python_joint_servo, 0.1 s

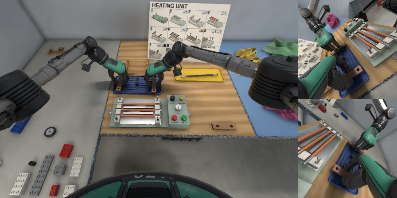R joints 74 18 -94 51 118 -52 -70, 558 -27 836, 0 0 -100, 7 100 0, 19, tips 15 30 124, 24 64 126, 6 64 125, -10 40 66, -22 39 59. L joints 64 21 -63 38 99 -75 -90, 570 147 836, 0 0 -100, 8 100 0, 20, tips 15 -28 124, 24 -63 125, 6 -63 125, -10 -40 66, -21 -39 60. Torso joints 318. Base. Head 0 52. Camera 98 0 1363, 57 0 -82, 0 -100 0
right.servo_j([1.289, 0.317, -1.640, 0.888, 2.064, -0.904, -1.216])
right.gripper.move(0.019)
right.move_thumb(0.015, 0.030, 0.124)
right.move_index(0.024, 0.064, 0.126)
right.move_middle(0.006, 0.064, 0.125)
right.move_ring(-0.010, 0.040, 0.066)
right.move_little(-0.022, 0.039, 0.059)
left.servo_j([1.117, 0.359, -1.093, 0.655, 1.728, -1.312, -1.575])
left.gripper.move(0.020)
left.move_thumb(0.015, -0.028, 0.124)
left.move_index(0.024, -0.063, 0.125)
left.move_middle(0.006, -0.063, 0.125)
left.move_ring(-0.010, -0.040, 0.066)
left.move_little(-0.021, -0.039, 0.060)
torso.move(0.318)
base.move(0.000, 0.000, 0.000)
head.move(-0.001, 0.909)

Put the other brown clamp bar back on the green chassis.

right.servo_j([1.288, 0.316, -1.639, 0.886, 2.063, -0.905, -1.217])
right.gripper.move(0.003)
right.move_thumb(0.016, 0.044, 0.121)
right.move_index(0.023, 0.059, 0.124)
right.move_middle(0.006, 0.057, 0.123)
right.move_ring(-0.010, 0.040, 0.063)
right.move_little(-0.021, 0.040, 0.057)
left.servo_j([1.118, 0.357, -1.094, 0.651, 1.727, -1.313, -1.574])
left.gripper.move(0.002)
left.move_thumb(0.017, -0.049, 0.118)
left.move_index(0.022, -0.053, 0.123)
left.move_middle(0.006, -0.055, 0.122)
left.move_ring(-0.010, -0.040, 0.063)
left.move_little(-0.021, -0.039, 0.057)
